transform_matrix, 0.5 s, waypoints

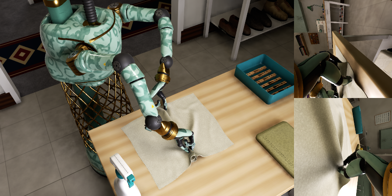R 532 -322 791, 35 -33 -88, 67 74 0, 0, tips 14 39 102, 13 52 104, 6 38 53. L 381 -161 791, 49 -47 -73, 68 73 -2, 17, tips 12 -18 104, 13 -59 106, 5 -37 62. Camera 591 -831 1626, -25 63 -73, 95 31 -6
right matrix: -0.649 0.673 0.355 0.532 0.588 0.740 -0.328 -0.322 -0.483 -0.004 -0.876 0.791; gripper: 0.000; thumb: 0.014 0.039 0.102; index: 0.013 0.052 0.104; middle: 0.006 0.038 0.053
left matrix: -0.547 0.679 0.491 0.381 0.486 0.734 -0.474 -0.161 -0.682 -0.021 -0.731 0.791; gripper: 0.017; thumb: 0.012 -0.018 0.104; index: 0.013 -0.059 0.106; middle: 0.005 -0.037 0.062

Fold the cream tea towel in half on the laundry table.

right matrix: -0.652 0.674 0.347 0.532 0.587 0.739 -0.332 -0.323 -0.480 -0.013 -0.877 0.786; thumb: 0.014 0.048 0.098; index: 0.015 0.039 0.100
left matrix: -0.548 0.679 0.489 0.382 0.486 0.734 -0.474 -0.160 -0.681 -0.022 -0.732 0.785; gripper: 0.001; thumb: 0.013 -0.024 0.104; index: 0.013 -0.053 0.105
